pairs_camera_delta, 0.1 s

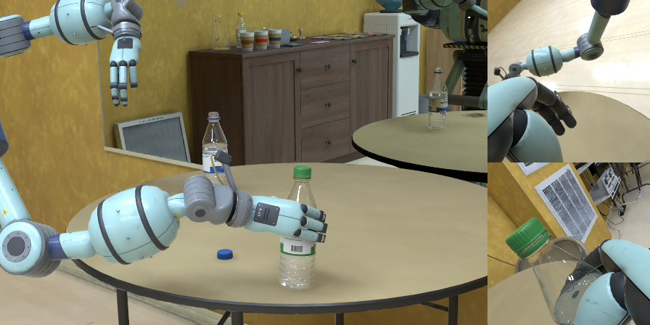R 115 103 1469, 52 22 83, 83 13 -55, 34, tips 15 20 123, 21 69 124, 4 70 124, -12 77 121. L -273 -145 1824, 3 97 22, -6 -22 97, 50, tips 15 -15 125, 24 -79 125, 6 -79 125, -10 -40 66. Camera 1294, -3 -97 -22

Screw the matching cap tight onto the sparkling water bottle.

R: position x=+0 y=-1 z=+0 rotation rx=-0.1 ry=+0.0 rz=+0.0 grip=-15 thumb thumb_x=+2 thumb_y=+23 thumb_z=-5 index index_x=-1 index_y=-13 index_z=-3 middle middle_x=+0 middle_y=-10 middle_z=-4 ring ring_x=+0 ring_y=-6 ring_z=-1 | L: position x=+0 y=+0 z=+0 grip=+1 thumb thumb_x=+0 thumb_y=+0 thumb_z=+0 index index_x=+0 index_y=+0 index_z=+0 middle middle_x=+0 middle_y=+0 middle_z=+0 ring ring_x=+0 ring_y=+0 ring_z=+0
